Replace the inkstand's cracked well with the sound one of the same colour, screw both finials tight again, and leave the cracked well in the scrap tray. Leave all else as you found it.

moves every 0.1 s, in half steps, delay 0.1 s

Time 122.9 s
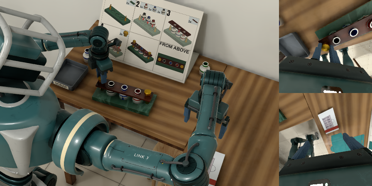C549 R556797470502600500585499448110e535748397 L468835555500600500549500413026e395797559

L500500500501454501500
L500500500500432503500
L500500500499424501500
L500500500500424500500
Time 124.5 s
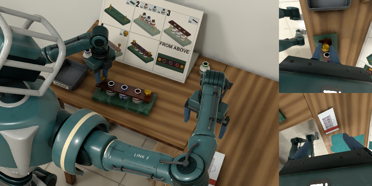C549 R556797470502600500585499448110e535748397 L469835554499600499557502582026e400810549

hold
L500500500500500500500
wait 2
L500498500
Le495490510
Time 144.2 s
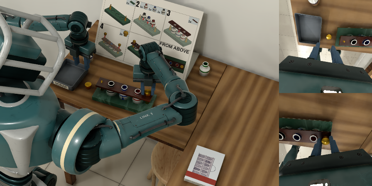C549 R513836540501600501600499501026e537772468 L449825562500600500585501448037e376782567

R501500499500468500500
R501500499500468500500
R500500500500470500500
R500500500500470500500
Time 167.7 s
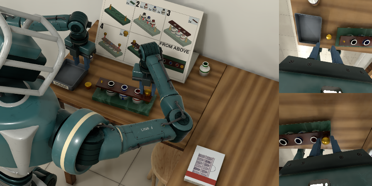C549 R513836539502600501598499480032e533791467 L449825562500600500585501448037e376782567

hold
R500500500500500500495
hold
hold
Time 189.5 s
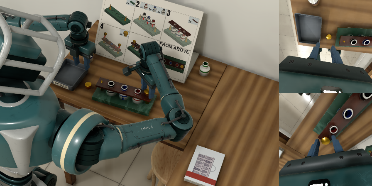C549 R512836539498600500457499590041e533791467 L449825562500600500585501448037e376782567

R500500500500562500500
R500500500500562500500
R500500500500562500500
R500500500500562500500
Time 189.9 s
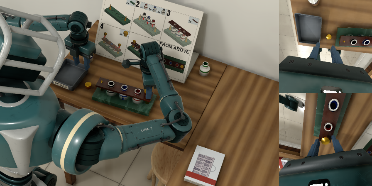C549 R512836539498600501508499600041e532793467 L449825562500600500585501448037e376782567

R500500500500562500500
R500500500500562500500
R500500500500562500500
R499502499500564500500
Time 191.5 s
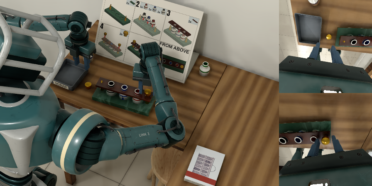C549 R513836539501600501598499479041e528802468 L449825562500600500585501448037e376782567

hold
hold
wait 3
R500500500500500500495
hold
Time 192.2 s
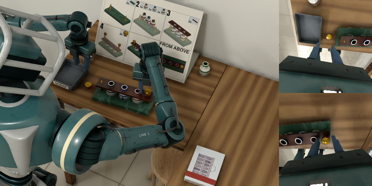C549 R513836539501600501598499479040e528802468 L449825562500600500585501448037e376782567

hold
R500500500500500500495
hold
R499500499500500500495
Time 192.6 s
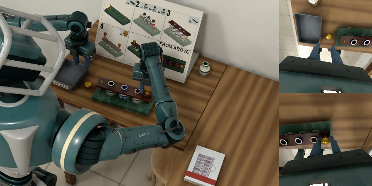C549 R513836539501600501598499479031e528802468 L449825562500600500585501448037e376782567

hold
R500500500500500500495
hold
hold
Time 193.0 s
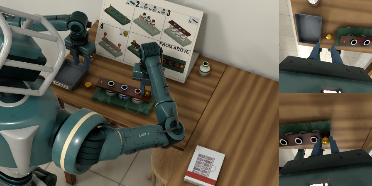C549 R514836539501600501598499479026e528802468 L449825562500600500585501448037e376782567

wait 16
R500500500500486500500
R499500499500456500500
R499500499500432500500
R499500499500422500500
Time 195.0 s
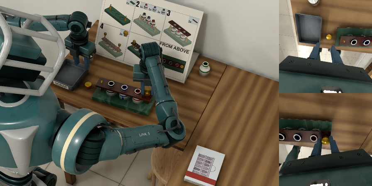C549 R513836540501600502600499507026e529801467 L449825562500600500585501448037e376782567

R500500500500418500500
R500500500500418500500
R500500500500420500500
R500500500500420500500
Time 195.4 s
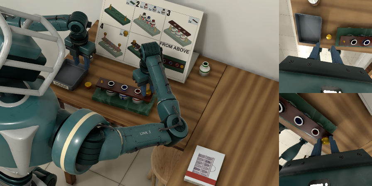C549 R513836540500600502578499562026e530798467 L449825562500600500585501448037e376782567

R500500500500420500500
R500500500500420500500
R500500500500420500500
R500500500500418500500
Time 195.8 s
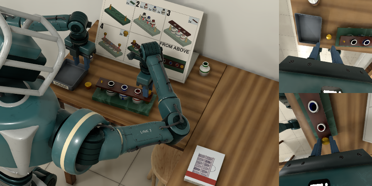C549 R512836539499600501530499596026e531795467 L449825562500600500585501448037e376782567

R500500500500420500500
R500500500500420500500
R500500500500420500500
R500500500500418500500
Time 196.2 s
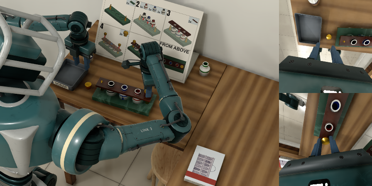C549 R512836539498600500471499596026e532793467 L449825562500600500585501448037e376782567

R500500500500420500500
R500500500500420500500
R500500500500418500500
R500500500500418500500
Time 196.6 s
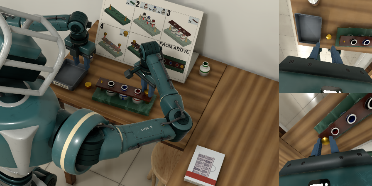C549 R512836538498600499422499562026e533791467 L449825562500600500585501448037e376782567

R500500500500420500500
R500500500500432500500
R500500500500462500500
hold
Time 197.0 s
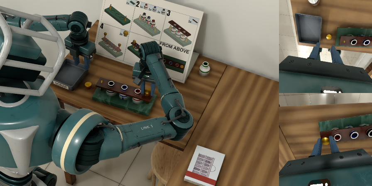C549 R512836538499600498402499521026e534790467 L449825562500600500585501448037e376782567

hold
hold
hold
R500498500
hold
R500496500
hold
R500500500
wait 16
R500500500500500500514
hold
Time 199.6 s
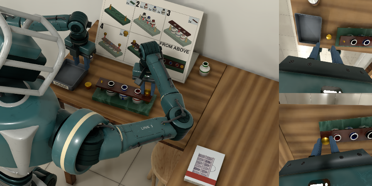C549 R512836538499600498402499521026e533790467 L449825562500600500585501448037e376782567

hold
hold
hold
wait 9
R500500500500508500500
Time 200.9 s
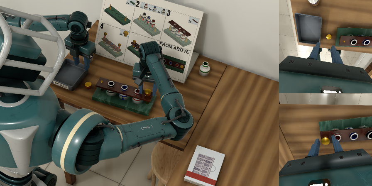C549 R512836538499600498402499521040e533790467 L449825562500600500585501448037e376782567

R500500500500530500500
R500500500500552500500
R500500500500562500500
R500500500500564500500
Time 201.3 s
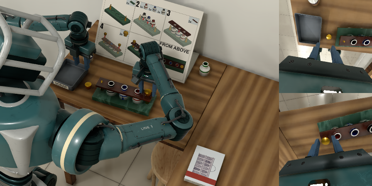C549 R512836538498600499411499546040e533791467 L449825562500600500585501448037e376782567

R500500500500562500500
R500500500500562500500
R500500500500562500500
R499500501500562500500
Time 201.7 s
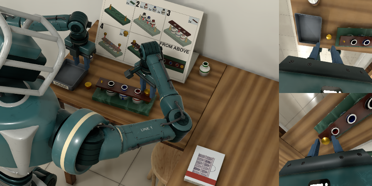C549 R512836538498600500441499581040e532793467 L449825562500600500585501448037e376782567

R499500501500562500500
R500500500500562500500
R500500500500562500500
R500500500500562500500
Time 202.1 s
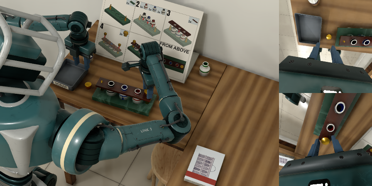C549 R512836539498600501484499599040e532795467 L449825562500600500585501448037e376782567

R500500500500562500500
R500500500500562500500
R500500500500562500500
R500500500500564500500
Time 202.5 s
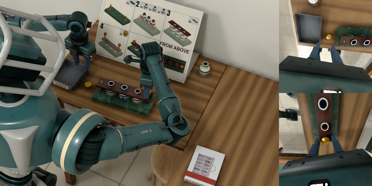C549 R512836539499600502530499595040e531797467 L449825562500600500585501448037e376782567

R500502500500562500500
R501500501500562500500
R501500501500562500500
R500500500500562500500
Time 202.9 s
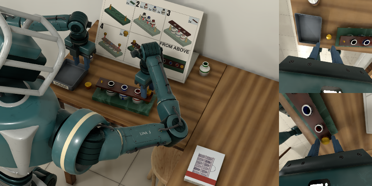C549 R513836540499600502569499572040e529799467 L449825562500600500585501448037e376782567

R499500499499562501500
R499500501500562500500
R501502501500562500500
R500500500500562500500
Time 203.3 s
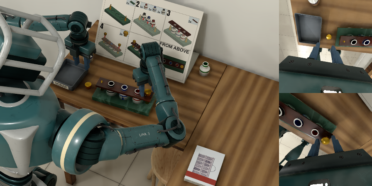C549 R513836540500600502594499534040e528802468 L449825562500600500585501448037e376782567

R500500500500564500500
R499500501500562500500
R500500500500554500500
R501500499500532500500
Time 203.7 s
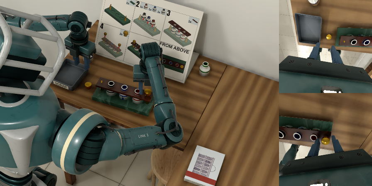C549 R513836540501600502599499488040e526805468 L449825562500600500585501448037e376782567

R499500499
hold
hold
hold
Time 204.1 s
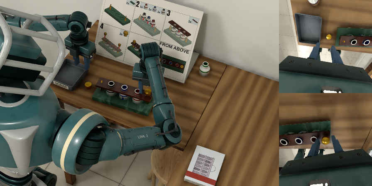C549 R513836539501600502598499479040e526805468 L449825562500600500585501448037e376782567

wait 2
R501500499500500500495
hold
R500500500500500500495
R500500500500500500495
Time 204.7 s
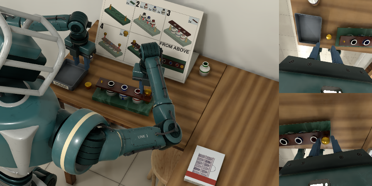C549 R513836539501600502598499479032e526805468 L449825562500600500585501448037e376782567

R500500500500500500495
R500500500500500500495
R500500500500500500495
hold
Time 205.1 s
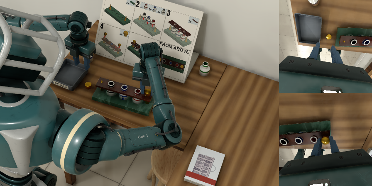C549 R513836539501600502598499479026e526805468 L449825562500600500585501448037e376782567

R500500500500500500495
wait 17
R500500500500490500500
R500500500500460500500
R500500500500432500500
R500500500500422500500
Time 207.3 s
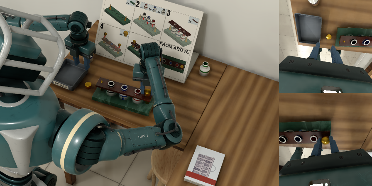C549 R513836539501600502600499499026e527804468 L449825562500600500585501448037e376782567

R500500500500420500500
R500500500500420500500
R500500500500420500500
R500500500500420500500
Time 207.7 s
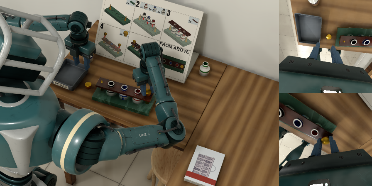C549 R513836539500600502579499561026e529800467 L449825562500600500585501448037e376782567

R500500500500420500500
R500500500500418500500
R500500500500418500500
R500500500500420500500
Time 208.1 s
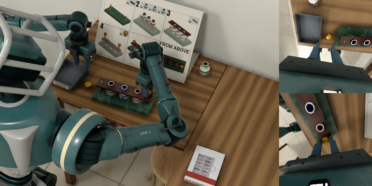C549 R512836539499600502538499593026e530797467 L449825562500600500585501448037e376782567

R501500501500420500500
R500500500500420500500
R500500500500420500500
R500500500500420500500
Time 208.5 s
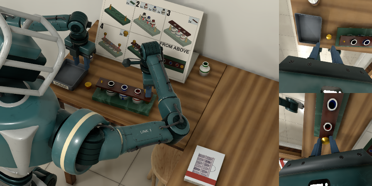C549 R512836539498600501480499598026e531795467 L449825562500600500585501448037e376782567

R500500500500420500500
R500500500500420500500
R499500501500418500500
R499500501500418500500
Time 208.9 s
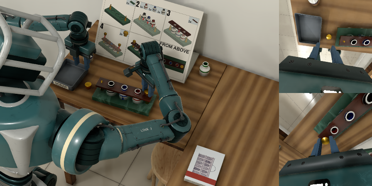C549 R512836538498600499428499570026e532793468 L449825562500600500585501448037e376782567

R500500500500420500500
R500500500500430500500
R500500500500458500500
hold
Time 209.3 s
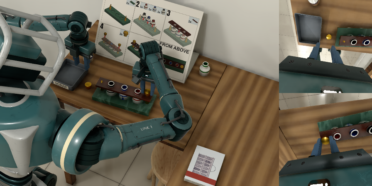C549 R512836538499600498403499523026e533791468 L449825562500600500585501448037e376782567

hold
R500500500500500500500
hold
R500498500
hold
R500496500
hold
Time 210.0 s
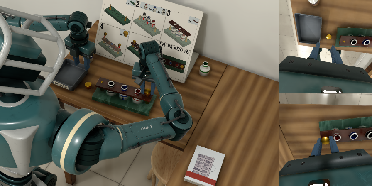C549 R512835538499600498402499520026e533791468 L449825562500600500585501448037e376782567

hold
R501498501
hold
R500496500
hold
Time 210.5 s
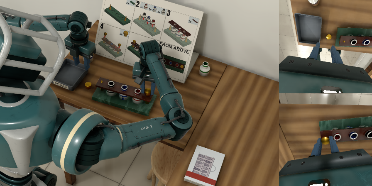C549 R512835538499600498402499520026e533791468 L449825562500600500585501448037e376782567

hold
R500498500
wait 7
R500502500
R500504500
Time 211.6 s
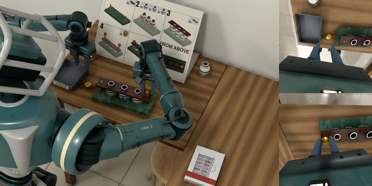C549 R512835538499600498402499520026e533791468 L449825562500600500585501448037e376782567

R500504500
R500504500
R500504500
hold
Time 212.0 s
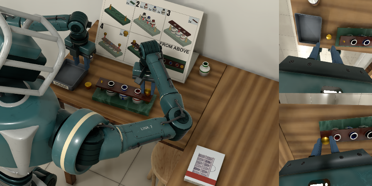C549 R512835538499600498402499520026e533791468 L449825562500600500585501448037e376782567

hold
R500500500500500500515
hold
hold
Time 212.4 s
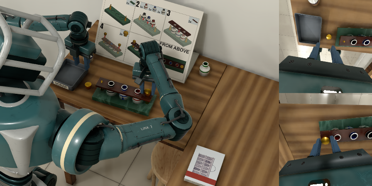C549 R512836538499600498402499520040e533791468 L449825562500600500585501448037e376782567

hold
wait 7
R500500500500500500497
hold
R500500500500500500497
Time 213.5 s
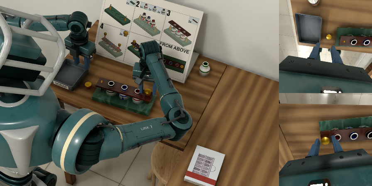C549 R512836538499600498402499520038e533791468 L449825562500600500585501448037e376782567

hold
R500500500500500500497
hold
R500500500500500500497
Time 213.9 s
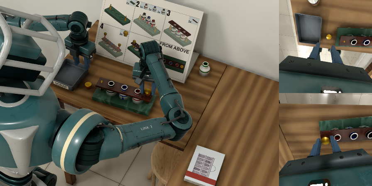C549 R512836538499600498402499520032e533791468 L449825562500600500585501448037e376782567

hold
R500500500500500500497
hold
R500500500500500500497
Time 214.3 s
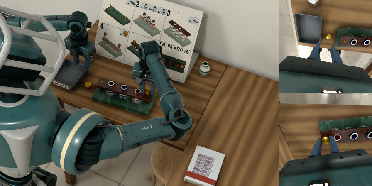C549 R512836538499600498402499520026e533791468 L449825562500600500585501448037e376782567

hold
R500500500500500500497
R500500500500500500497
R500500500500500500497
hold
hold
R500500500500500500497
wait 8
R500500500500500500515
hold
hold
hold
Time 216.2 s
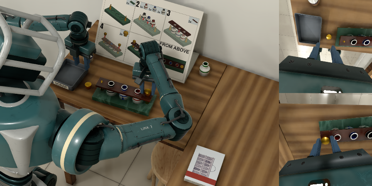C549 R512836538499600498402499520040e533791468 L449825562500600500585501448037e376782567

hold
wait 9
R500500500500508500500
R500500500500530500500
R500500500500552500500
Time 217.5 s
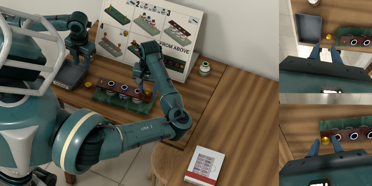C549 R512835538499600498403499525041e533791468 L449825562500600500585501448037e376782567

R500500500500562500500
R500500500500562497500
R500500500500562497500
R499500501500564500500
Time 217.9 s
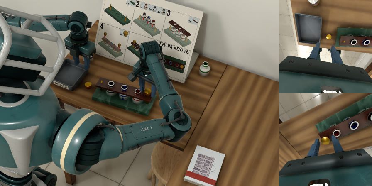C549 R512835538499600499424500565041e532793468 L449825562500600500585501448037e376782567

R499500501500562500500
R500500500500562500500
R500500500500562500500
R500500500500562497500
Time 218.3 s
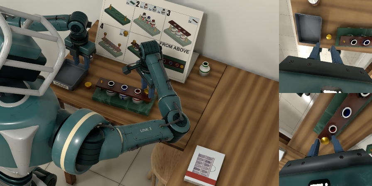C549 R512835539499600500461500592041e531795468 L449825562500600500585501448037e376782567

R500500500500562497500
R499500499500562500500
R500500500500562500500
R500500500500564500500
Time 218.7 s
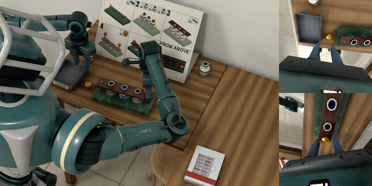C549 R512835539499600500506500600041e530797468 L449825562500600500585501448037e376782567

R500500500500562500500
R500500500499562499500
R500500500500562497500
R500502500501562499500
